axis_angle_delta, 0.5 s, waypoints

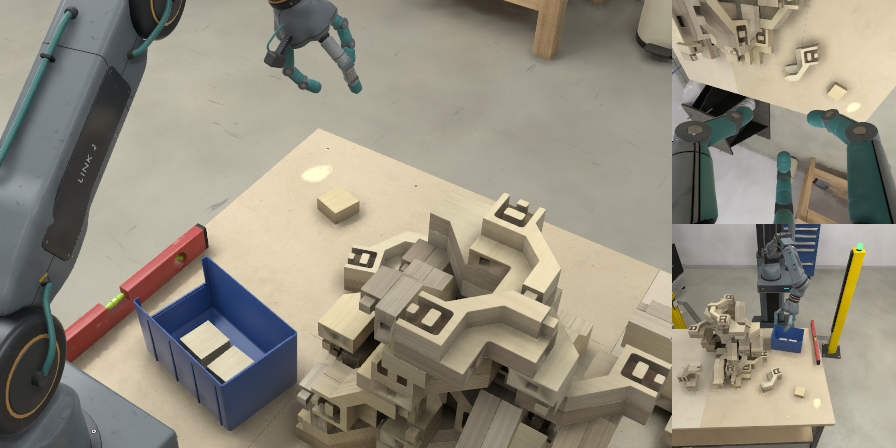R 766 62 444, 30 -32 -90, 41 89 -18, 67, tips 0 -48 147, 33 19 147, -33 19 147. Camera -162 -584 1189, 60 42 -68, 57 -82 -1

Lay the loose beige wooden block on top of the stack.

position: 8.0 -5.3 -5.8; rotation: -0.37 -0.80 -0.48 10.7; gripper: 3.4; thumb: 0.0 1.4 -0.1; index: -0.9 -0.5 -0.2; middle: 0.9 -0.6 -0.2
